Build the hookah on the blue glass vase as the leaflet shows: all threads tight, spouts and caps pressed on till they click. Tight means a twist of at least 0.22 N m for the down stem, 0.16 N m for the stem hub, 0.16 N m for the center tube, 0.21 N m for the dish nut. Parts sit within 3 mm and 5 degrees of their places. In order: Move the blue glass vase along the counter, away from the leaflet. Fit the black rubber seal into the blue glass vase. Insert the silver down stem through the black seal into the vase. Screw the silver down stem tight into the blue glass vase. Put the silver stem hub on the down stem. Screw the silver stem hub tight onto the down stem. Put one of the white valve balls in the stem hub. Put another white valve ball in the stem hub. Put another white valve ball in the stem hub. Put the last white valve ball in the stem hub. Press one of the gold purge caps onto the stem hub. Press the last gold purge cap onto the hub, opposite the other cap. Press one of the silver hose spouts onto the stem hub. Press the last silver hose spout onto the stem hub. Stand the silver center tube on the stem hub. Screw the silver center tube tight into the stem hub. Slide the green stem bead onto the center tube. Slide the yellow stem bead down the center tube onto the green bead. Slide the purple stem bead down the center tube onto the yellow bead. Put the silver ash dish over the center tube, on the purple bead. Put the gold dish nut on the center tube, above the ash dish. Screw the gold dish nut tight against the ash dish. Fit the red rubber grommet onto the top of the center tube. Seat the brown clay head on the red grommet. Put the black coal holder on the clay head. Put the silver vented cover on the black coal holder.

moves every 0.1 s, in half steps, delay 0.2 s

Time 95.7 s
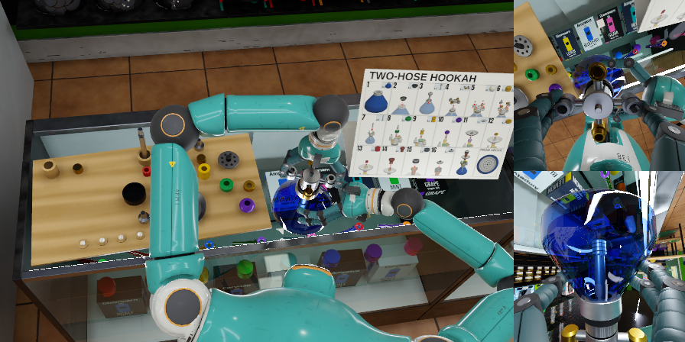C559 R549780404413541528469501405092t500447646i512563647m488549647e657764340 L546758405501600500594500465107t500563647i512440648m488437647e473705395

L498502499502604501500
L498502499500606500500
L497502500499606502500e502516507
L497502500502604501500
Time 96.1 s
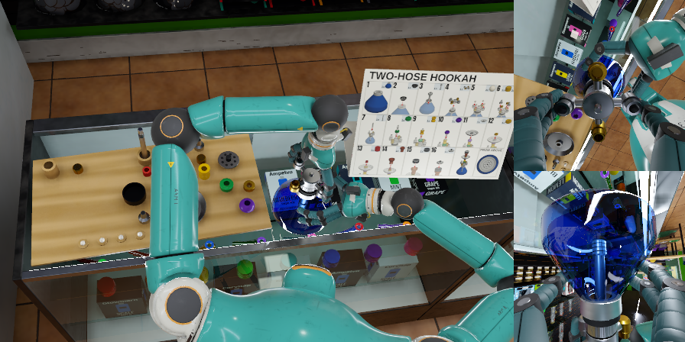C559 R549780404413541528469501405092t500447646i512563647m488549647e657764340 L546758404501600500542500409107t500563647i512440648m488436647e472709397

L497502500502604501500
L499502502502604501500m500525502
L499502502502604501500
L499502502503604500500t500481502i500514501m500519502e501514506
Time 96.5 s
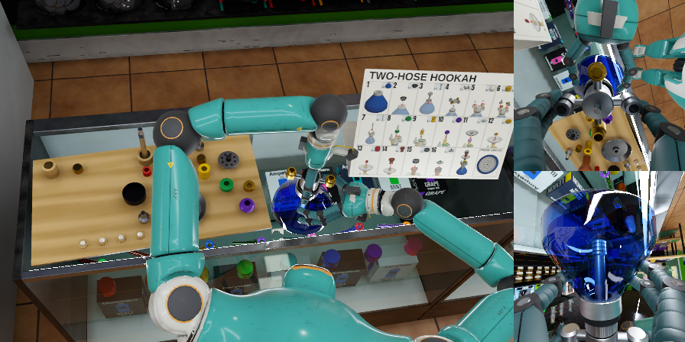C559 R549780404413541528469501405092t500447646i512563647m488549647e657764340 L546758405500600499465500406107t500562647i512440648m488436647e473713399

L499502502501604498500t500494501i500505501m500506501
L500502500500596500500t500501500i500499500m500499500
L500502500500560500500t500502500i500498500m500498500
L500502500501522498500t500503500i500497500m500497500
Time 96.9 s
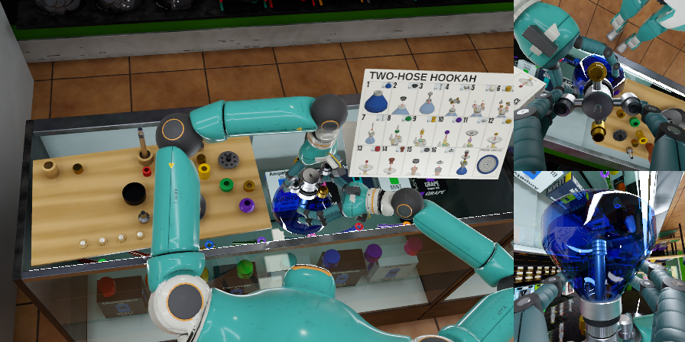C559 R549780404413541528469501405092t500447646i512563647m488549647e657764340 L545758405500600500409500458108t500563647i512439648m488435647e474717400

Lt500504501i500496501m500497501
L502500501500492500500t500510500i500491500m500495501
L502500501500456500500t500507499i500492499m500495500
L500500500500418500500t500505499i500494499e495482493
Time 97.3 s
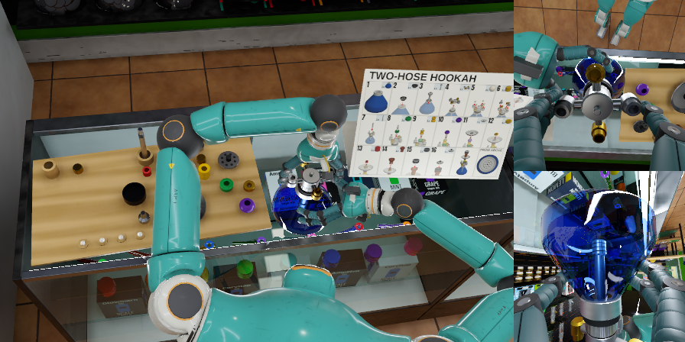C559 R549780404414541528469501405092t500447646i512563647m488549647e657764340 L545758405500600500401500484116t500566647i512435648m488431647e474719401

L498500499498400499500t500502499i500497499
L500500500498396499500
L502502501500394500500
L502500501500394500500
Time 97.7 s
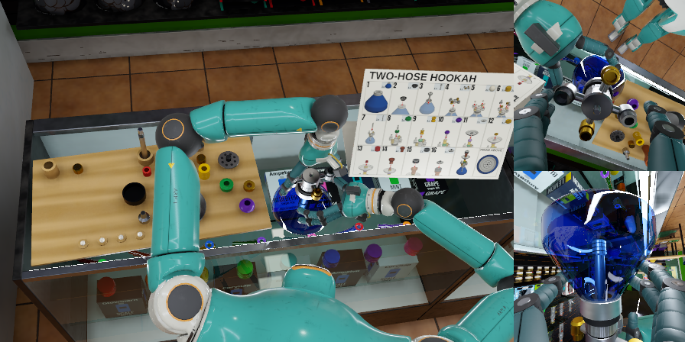C559 R549780404414541528469501405092t500447646i512563647m488549647e657764340 L545758404500600500422500438126t500574646i512427647m488427647e473716400

L500500500500396500500e496476492
L500502500500396500500
L502500501500396497500
L502500501500396497500
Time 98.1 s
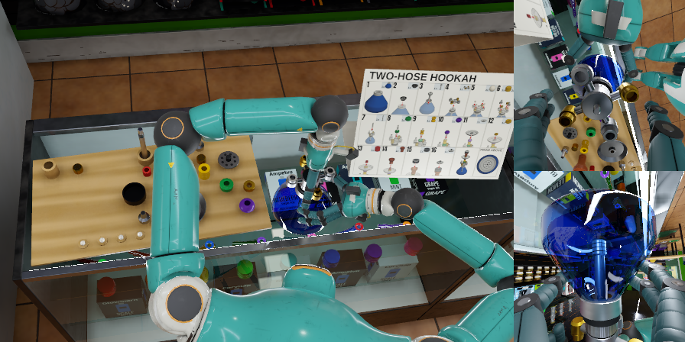C559 R549780404413541528469501405092t500447646i512563647m488549647e657764340 L546758404500600500489500401126t500575646i512426647m488427647e473712398

L502500501500394500500
L503502503499394502500e503476490
L503500503498396499500
L500500503498396499500
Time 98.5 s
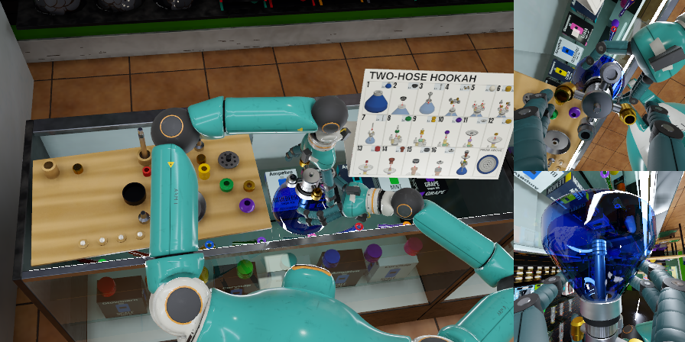C559 R549780404414541528469501405092t500447646i512563647m488549647e657764340 L546758404500600500563500422126t500575646i512426647m488426647e473708397

L500502503500396500500
L502500504500396500500e503474487
L502500504500394500500
L499500504500394500500
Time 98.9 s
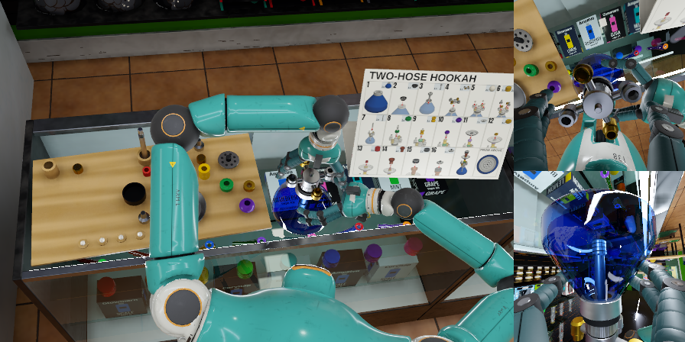C559 R549780404413541528469501405092t500447646i512563647m488549647e657764340 L546758404500600500599500489126t500575646i512426647m488426647e473704395

L499502504500396500500
L499500504500396500500
L499500502500396497500e502474486
L499500502500396497500
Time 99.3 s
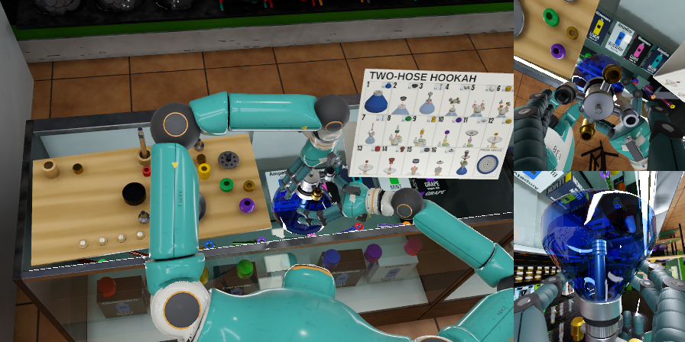C559 R549780404413541528469501405092t500447646i512563647m488549647e657764340 L546758405500600500578500563126t500575646i512426647m488426647e473699392

L497500503500396500500
L497500503500402500500
L500500503500438500500
hold
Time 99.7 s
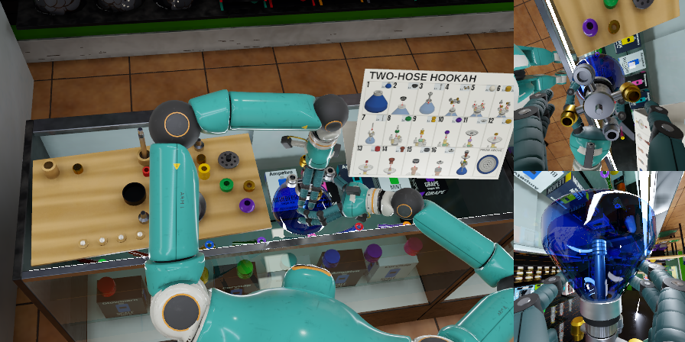C559 R549780404414541528469501405092t500447646i512563647m488549647e657764340 L546758405500600500511500599126t500575646i512426647m488426647e474693389

hold
L499502502
L499502502500498500500t500496500i500504500m500504500
L499500502498490499500t500488500i500512500m500512500
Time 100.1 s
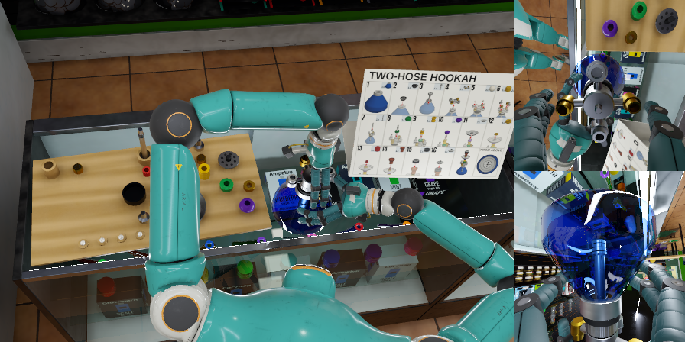C559 R549780404413541528469501405092t500447646i512563647m488549647e657764340 L546758405500600500483500599126t500575646i512426647m488426647e474692388

L499500502498484499500
L499500502500488500500t500490499i500510499m500510499
L502502501500502500500t500494499i500503499m500503499
L502502501500544500500t500500501i500501500m500502500
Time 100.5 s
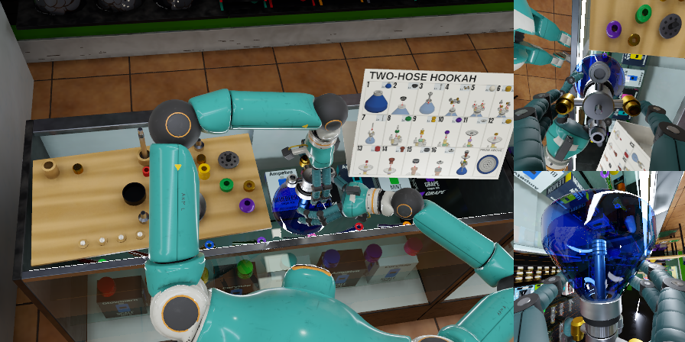C559 R549780404414541528469501405092t500447646i512563647m488549647e657764340 L546758405501600500476500597110t500565646i512438647m488437647e474692388

L502500501500586500500t500490503i500509502m500509502e498514509
L500500500502604501500t500479504i500518503m500518503
L500502500502606501500t500475503i500520502m500520502
L500502500499606502500t500474501i500521501m500522501
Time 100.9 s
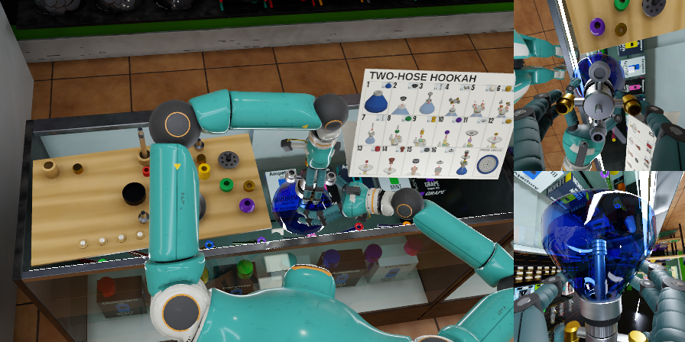C559 R549780404414541528469501405092t500447646i512563647m488549647e657764340 L546758405500600500517500599107t500564646i512440647m488439647e474693389

L502502501499608502500m500520501
L500502500500608500500i500519501
L500502500500606500500t500477501i500518501m500519501e497520510
L500502500500606500500t500479501i500517501m500517501
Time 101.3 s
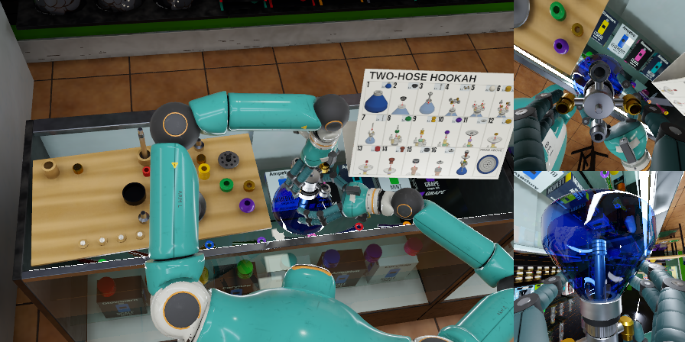C559 R549780404414541528469501405092t500447646i512563647m488549647e657764340 L546758405500600500583500556104t500562646i512441647m488441647e473699392

L500502500500608500500t500480502i500516501m500516501
L500502500500608500500t500482502i500515501m500515501
L500502500502608501500t500483502i500514501m500514501
L498502499502606501500t500484502i500513501e501516508
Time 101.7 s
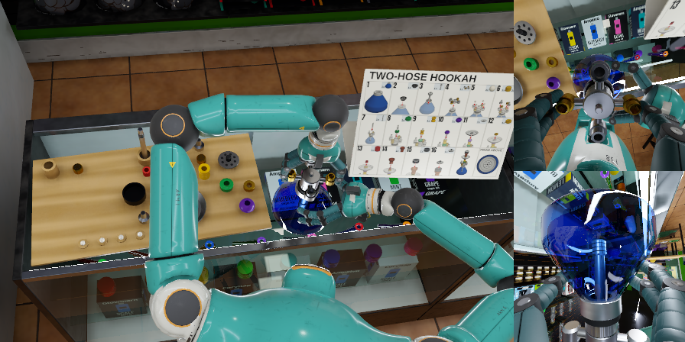C559 R549780404414541528469501405092t500447646i512563647m488549647e657764340 L546758405500600500598500479105t500563646i512441647m488440647e473704395

L498502499499606502500t500485502m500513501
L498502499499608502500i500513501
L498502499502608501500t500486502
L498502499502608501500i500513501e501514506
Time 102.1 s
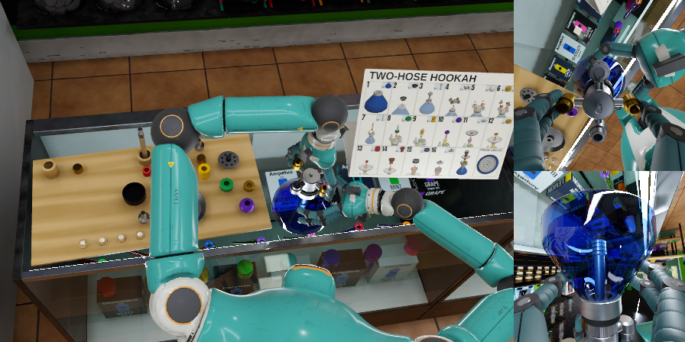C559 R549780404413541528469501405092t500447646i512563647m488549647e657764340 L546758404500600500553499415105t500562646i512440647m488440647e472708397

L500502500502604501500
L500502500502592501500
L500502500500578500500
L500502500500572500500
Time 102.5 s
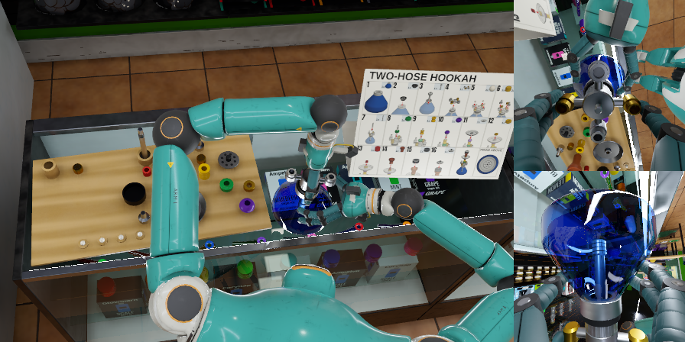C559 R549780404413541528469501405092t500447646i512563647m488549647e657764340 L546758405500600500478500403105t500562646i512440647m488440647e473712398

L498502499502570501500
L498502499502570501500
L501502498500566500500
L501500498500544500500t500488501i500512501
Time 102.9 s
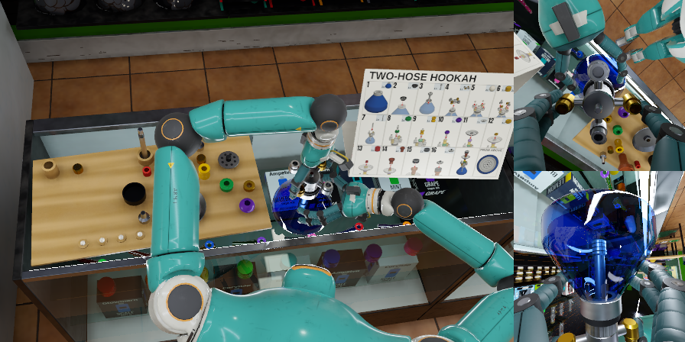C559 R549780404413541528469501405092t500447646i512563647m488549647e657764340 L545758405500600500431500427105t500562646i512440647m488440647e473716400

Le500494497
L502500491t500494501i500505501m500512502
Lt500497500m500510501
Lt500499500i500502500m500508501
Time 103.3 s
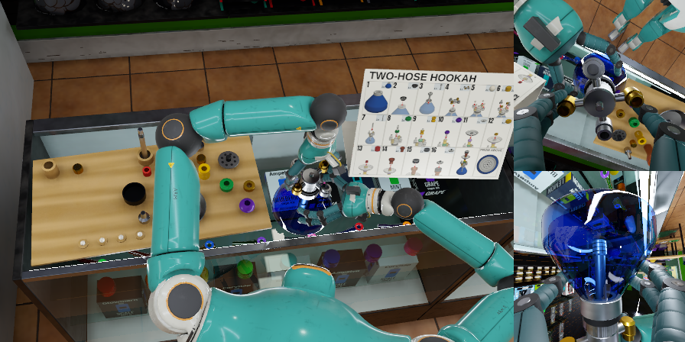C559 R549780404414541528469501405092t500448646i512563647m488549647e657764340 L545758406500600501415500447095t500556647i512446647m488440646e473717400

Lt500504501i500497501m500504502
Lt500511501i500487501m500494502
Lt500517499i500483500m500489501
Lt500513498i500486499m500491500
Lt500509498i500491498m500493499
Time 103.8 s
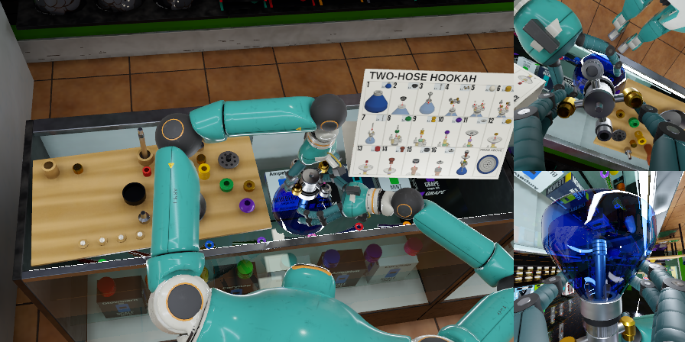C559 R549780404413541528469501405092t500448646i512563647m488549647e657764340 L545758405500600500415500447104t500561648i512442648m488436647e473717400

hold
hold
hold
hold
